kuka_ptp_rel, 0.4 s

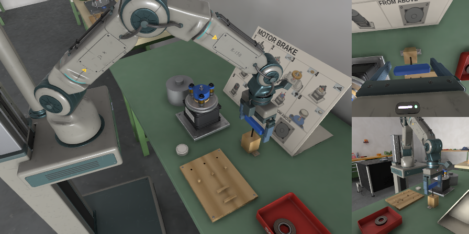R joints 28 46 15 87 -14 49 -17, 611 -177 108, 0 1 -100, 16 -99 -1, 108. Torso joints 544. Base. Camera 247 -672 737, 15 70 -70, 95 -29 -8

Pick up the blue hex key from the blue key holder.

PTP_REL {A1 -0.08, A2 0.24, A3 -0.06, A4 -0.01, A5 -0.05, A6 -0.22, A7 0.04}
